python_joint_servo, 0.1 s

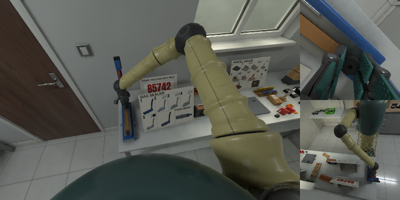R joints 105 4 45 92 -82 -45 -37, 739 108 109, 13 1 -99, 87 48 12, 23. Torso joints 803. Base. Head -8 49. Camera 128 -11 848, 65 -9 -76, -13 -99 0
arm.servo_j([1.826, 0.067, 0.784, 1.605, -1.429, -0.788, -0.646])
arm.gripper.move(0.023)
torso.move(0.803)
base.move(0.000, 0.000, 0.000)
head.move(-0.132, 0.856)

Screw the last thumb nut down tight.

arm.servo_j([1.852, 0.045, 0.746, 1.610, -1.395, -0.747, -0.192])
arm.gripper.move(0.018)
head.move(-0.134, 0.854)
